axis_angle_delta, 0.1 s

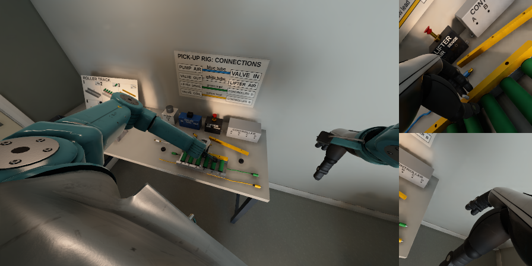R 459 -114 347, 0 0 -100, 100 0 0, 96, tips 15 -12 123, 21 106 124, 4 106 125. L 466 265 52, 4 4 -100, -95 -30 -5, 24, tips 14 -27 124, 21 -66 125, 4 -66 126. Base. Head 35 47. Camera 102 46 668, 56 39 -73, 57 -82 0

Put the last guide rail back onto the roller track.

left position: 0.0 0.0 0.5; gripper: 2.5; thumb: 0.0 0.0 0.0; index: 0.0 0.0 0.0; middle: 0.0 0.0 0.0
base: 0.0 0.0 0.0
